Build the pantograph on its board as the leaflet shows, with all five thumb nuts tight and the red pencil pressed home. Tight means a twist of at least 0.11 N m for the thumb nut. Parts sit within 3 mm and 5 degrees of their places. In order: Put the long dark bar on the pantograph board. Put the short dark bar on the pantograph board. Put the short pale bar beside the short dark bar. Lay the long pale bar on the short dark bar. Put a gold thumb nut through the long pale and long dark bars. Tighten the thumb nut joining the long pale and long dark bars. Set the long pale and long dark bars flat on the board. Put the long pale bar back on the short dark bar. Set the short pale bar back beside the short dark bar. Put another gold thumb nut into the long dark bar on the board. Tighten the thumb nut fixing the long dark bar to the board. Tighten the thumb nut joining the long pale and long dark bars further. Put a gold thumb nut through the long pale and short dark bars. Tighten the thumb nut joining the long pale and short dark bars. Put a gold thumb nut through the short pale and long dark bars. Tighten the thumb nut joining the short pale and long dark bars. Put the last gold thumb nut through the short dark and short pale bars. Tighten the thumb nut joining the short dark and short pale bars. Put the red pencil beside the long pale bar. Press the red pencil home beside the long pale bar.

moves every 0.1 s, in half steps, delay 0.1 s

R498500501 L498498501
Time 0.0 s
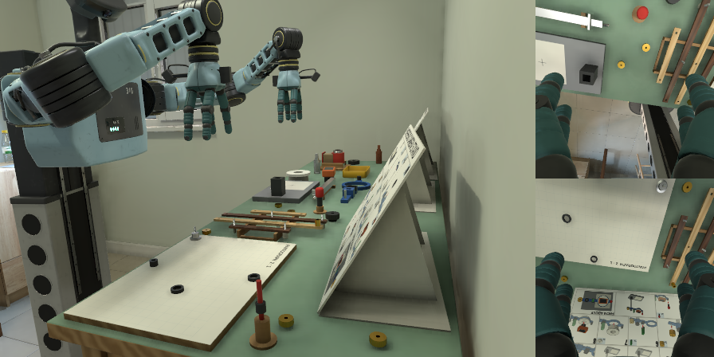C511 R471512449502600498522501598112t519434631i519566631m481566631r481434631e428489394 L516510544500600498477498403112t519566631i519434631m481434631r481566631e467488592

L505502509498500492500
L518506522493502479500e480496536
L528512535489502468500
R496498501 L535514543488504462500
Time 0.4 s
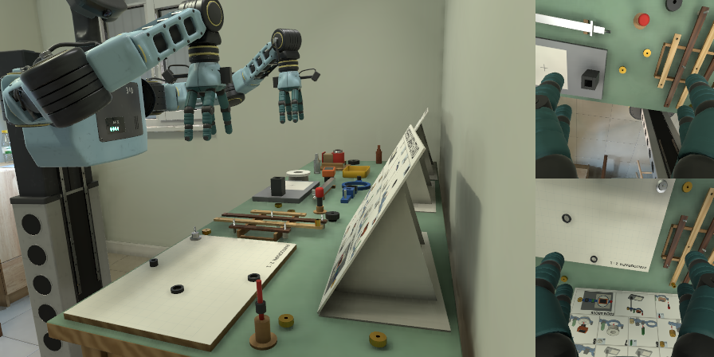C511 R471513449502600498522501598112t519434631i519566631m481566631r481434631e428489394 L518511546506600496477497403112t519566631i519434631m481434631r481566631e466488594

L536516545487504460500
L535514543489504459500
L537514543489502459500
L537514543487502460500
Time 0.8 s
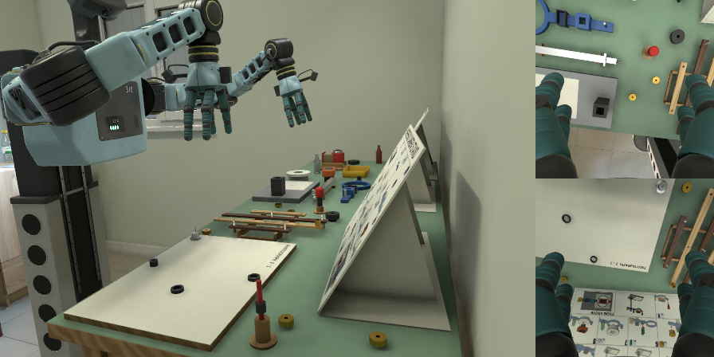C511 R471512449502600498522501598112t519434631i519566631m481566631r481434631e428489394 L524514553526596490474496403112t519566631i519434631m481434631r481566631e459489605

L537516543487504460500
L537514543487504460500
L536512541489504459500
L537512543487502460500
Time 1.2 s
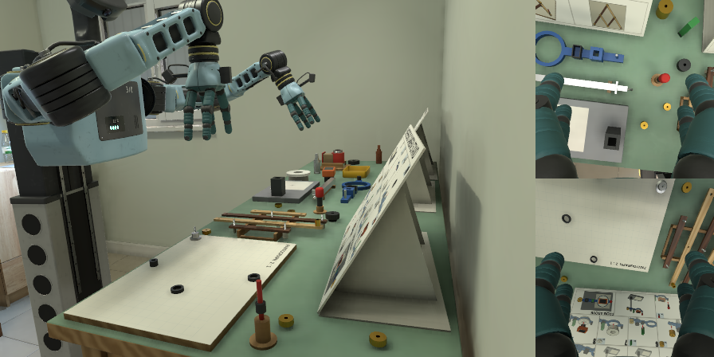C511 R471512449502600498522501598112t519434631i519566631m481566631r481434631e428489394 L532517561549585482471496404112t519566631i519434631m481434631r481566631e450492614

L539514542487504460500
L539514542487504460500
L539516542487504460500
L539516542489502459500
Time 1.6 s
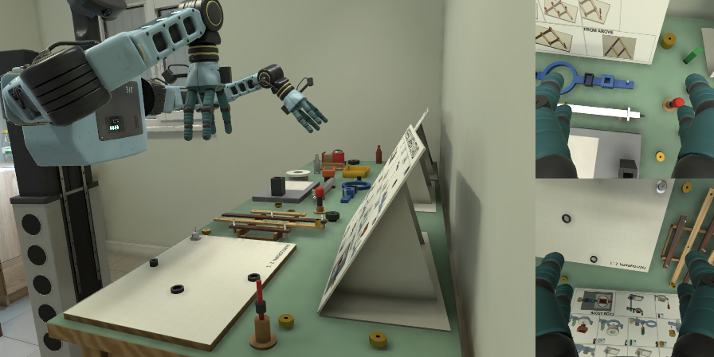C511 R471512449502600498522501598112t519434631i519566631m481566631r481434631e428489394 L539519568567570475469497405112t519566631i519434631m481434631r481566631e441493620

L541516541487502460500
L541516541487502460500
L541516541486502458500
L539516542488502458500
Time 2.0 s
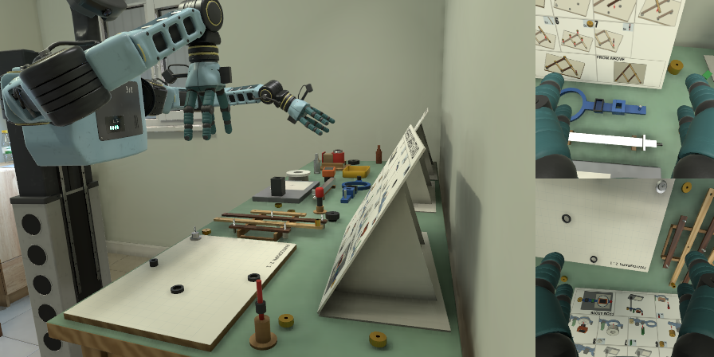C511 R471512449502600498522501598112t519434631i519566631m481566631r481434631e428489394 L547522575580551470467498406112t519566631i519434631m481434631r481566631e435493623

L536516541488502458500
L538514540489504459500
L538512534488504462500
L535512531489506466500
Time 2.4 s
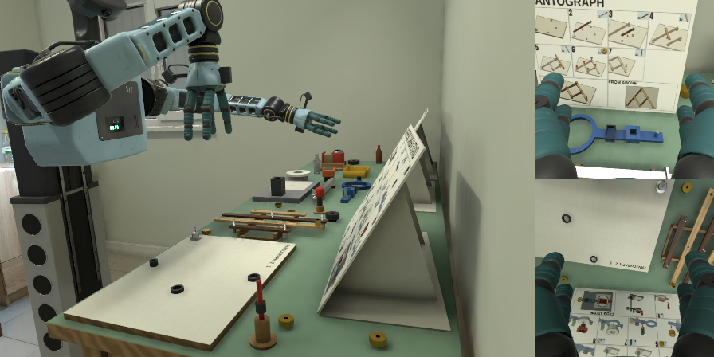C511 R471512449502600498522501598112t519434631i519566631m481566631r481434631e428489394 L554524582590529466465500406112t519566631i519434631m481434631r481566631e433495624

L531514530490504470500
L519512525493500479500
L508506518
hold
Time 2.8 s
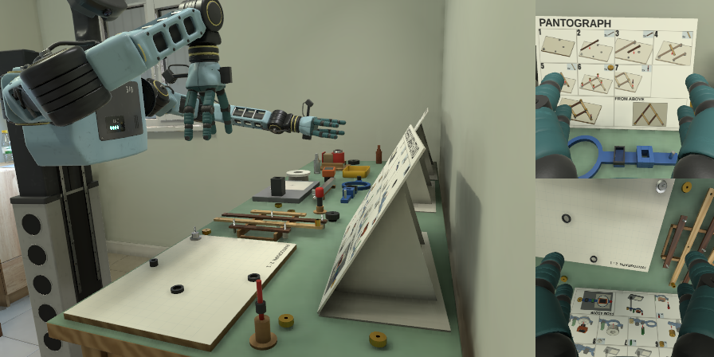C511 R471512449502600498522502598112t519434631i519566631m481566631r481434631e428489394 L559526586592513463462501407112t519566631i519434631m481434631r481566631e435503622

hold
hold
hold
hold
hold
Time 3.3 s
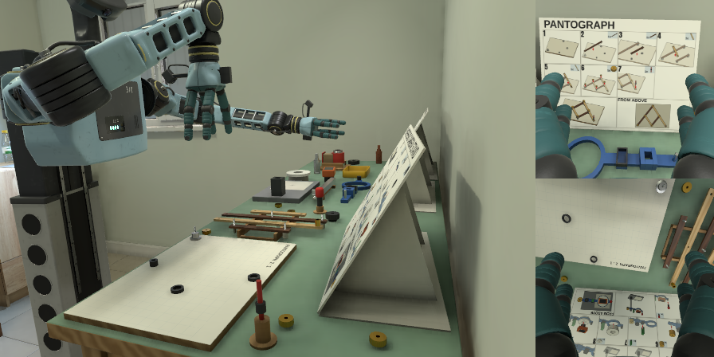C511 R471512449502600498522502598112t519434631i519566631m481566631r481434631e428489394 L559526587592512464463501407112t519566631i519434631m481434631r481566631e434505621

L495496497
L494496496
hold
L495498497
hold
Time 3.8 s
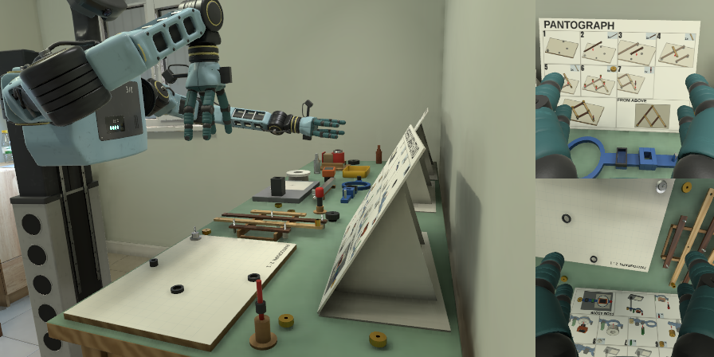C511 R471512449502600498522502598112t519434631i519566631m481566631r481434631e428489394 L559526587592512464463501407112t519566631i519434631m481434631r481566631e434505621

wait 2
R499506503500484500500t500503501i500495502m500495502r500505502e500494500
R502514508500470500500t500512504i500481505m500481505r500519505e497486499
R504520511500458500500t500504500i500496500m500496500r500504500e497482499
R504522511502454499500e498482501
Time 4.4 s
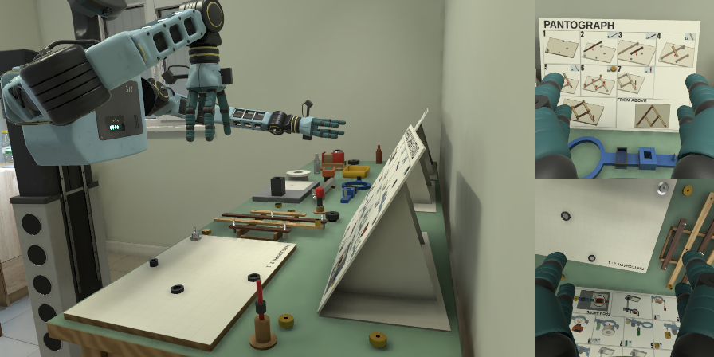C511 R471513450502600498515502599105t519438633i519560633m481560633r481440633e428488394 L559526587592512464463501407112t519566631i519434631m481434631r481566631e434505621

R504522511502454499500t500498498i500504497m500504497r500496497e498482501
R504522511501454497500t500507499i500495498m500495498r500505498e498482501
R504520513499454498500t500506501i500491502m500491502r500509502e501480502
R504520513500452500500t500502499i500498499m500498499r500502499e504482505
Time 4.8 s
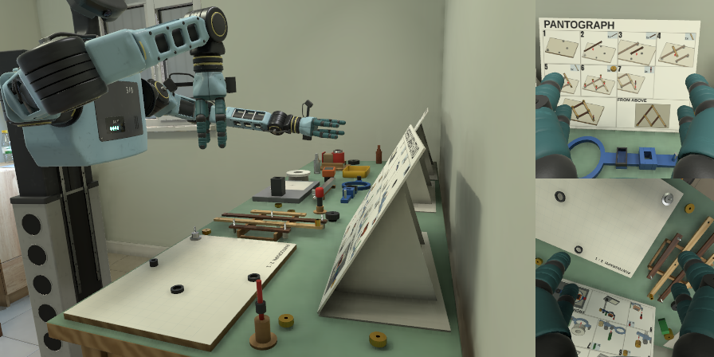C511 R472517453502600499488501599100t519442632i519558632m481558632r481442632e427485394 L559526587592512464463501407112t519566631i519434631m481434631r481566631e434505622

R504520513500452500500t500503499i500498499m500498499r500502499
R506522513502454499500t500508499i500494498m500494498r500506498
R504522513502454499500t500505501i500493501m500493501r500507501
R504522513502454499500t500514500i500478500m500478500r500522500
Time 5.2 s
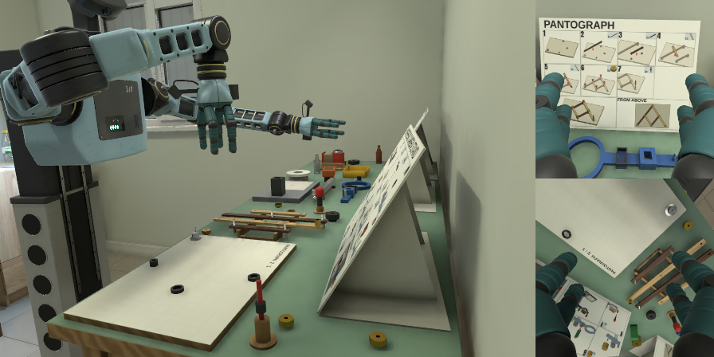C511 R473521455503600499461501592087t519448631i519552631m481552631r481448631e428483395 L559526587592512464463501407112t519566631i519434631m481434631r481566631e434505621

R504522511499454498500t500504500i500496500m500496500r500504500
R504520511499456498500t500503499i500499499m500499499r500501499
R501514508499470498500i500504499m500504499r500496499
R499508504500484500500
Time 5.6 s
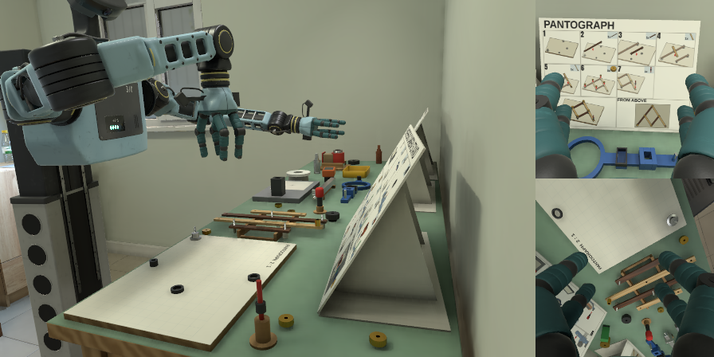C511 R474525458503600500438502579069t519457631i519542632m481542632r481458632e430485396 L559526587592512464463501407112t519566631i519434631m481434631r481566631e434505621

hold
hold
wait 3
R495498497
hold
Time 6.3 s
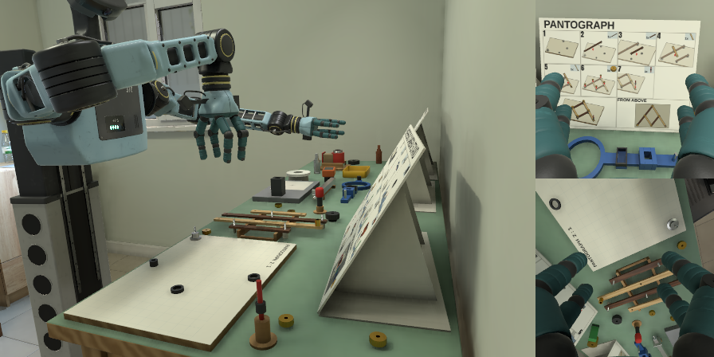C511 R474526458503600500433501574070t519457631i519543631m481543631r481457631e430486396 L559526587592512464463501407112t519566631i519434631m481434631r481566631e434505621

hold
R497498497
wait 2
R501504510500486500500t500504500i500495500m500495500r500505500
R505510522500470500500t500510500i500485499m500485499r500515499
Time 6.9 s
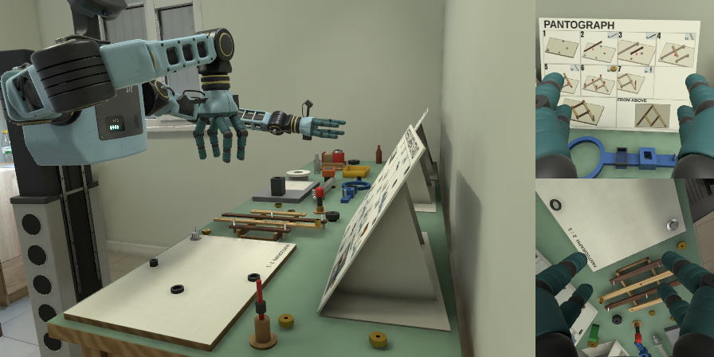C511 R474526458503600500433501574070t519457631i519543631m481543631r481457631e430486396 L559526587592512464463501407112t519566631i519434631m481434631r481566631e434505621

R507514529500458500500t500505500i500493500m500493500r500507500
R510516530502456499500t500515499i500479497m500479497r500521497
R512516530502456499500t500500501i500503500m500503500r500497500
R510518530502456499500t500501500i500502500m500502500r500498500
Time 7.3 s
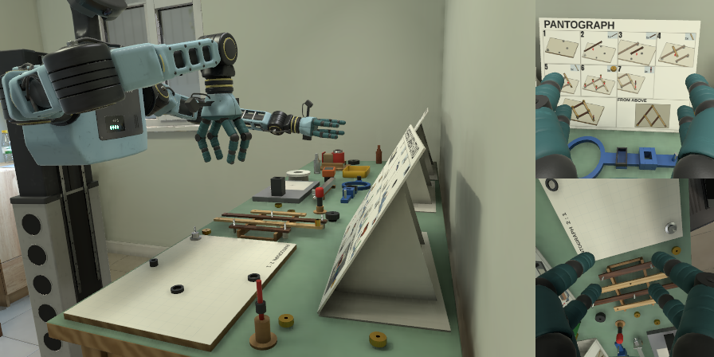C511 R475528462502600501420501560048t519466631i519531631m481531631r481469631e433486399 L559526587592512464463501407112t519566631i519434631m481434631r481566631e434505621

R509516529499456498500t500496500i500507501m500507501r500493501
R509516529499456498500t500501500i500501501m500501501r500499501
R509514529499456498500
R511514528502456499500t500504500i500497500m500497500r500503500
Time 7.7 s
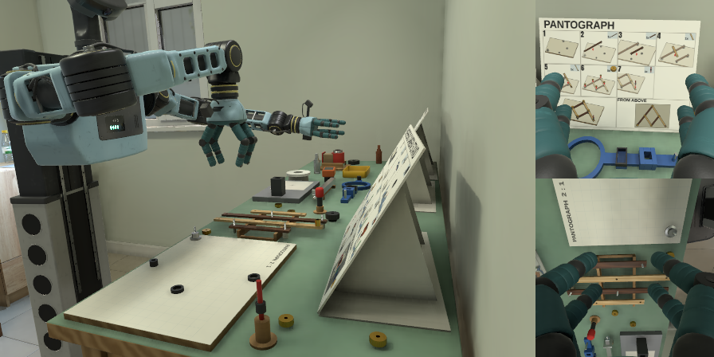C511 R477531467502600502407501537050t519467631i519533631m481533631r481467631e436488403 L559526587592512464463501407112t519566631i519434631m481434631r481566631e434505621

R512514530502456499500t500508499i500488498m500488498r500512498
R512516530502456499500t500504500i500495500m500495500r500505500
R512516530499456498500t500509498i500487497m500487497r500513497
R510516530499456498500t500502501i500500501m500499501r500501501
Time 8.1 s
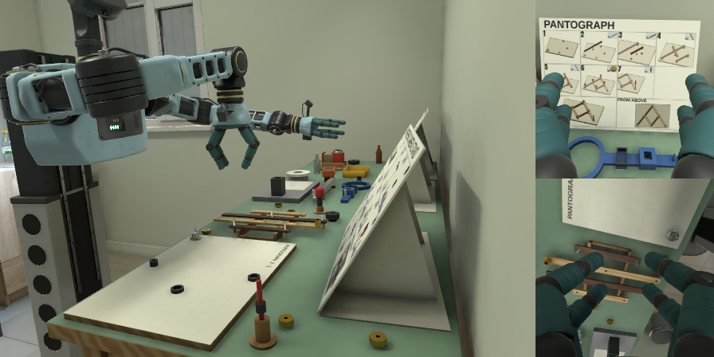C511 R479533472501600503401501515038t519472631i519527631m481527631r481473631e439489407 L559526587592512464463501407112t519566631i519434631m481434631r481566631e434505621

R510516530500456500500t500506499i500492498m500492498r500508498
R509514529502458499500t500498501i500504501m500504501r500496501
R506510519502470499500
R501504510501484497500
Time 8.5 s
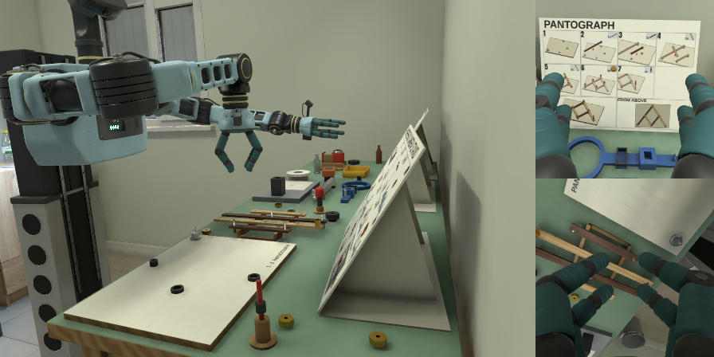C511 R481536478500600503401501486027t519478630i519521630m481520630r481480630e442490412 L559526587592512464463501407112t519566631i519434631m481434631r481566631e434505621

hold
hold
R497498497500500500500
hold
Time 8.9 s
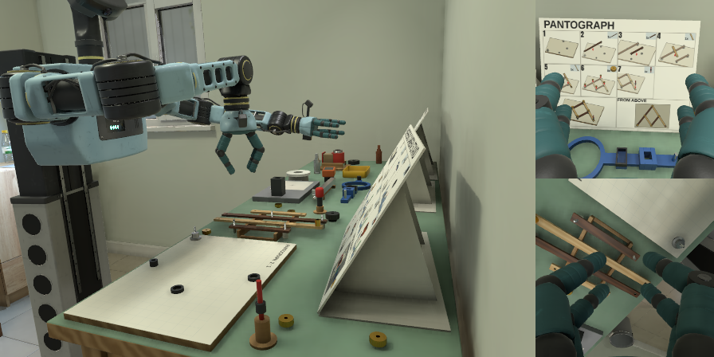C511 R481537479501600503402502479034t519475631i519525631m481525631r481475631e443490413 L559526587592512464463501407112t519566631i519434631m481434631r481566631e434505621

hold
R502508512500484500500
R507518527500468500500t500501500i500499500m500499500r500501500
R511526539500456500500
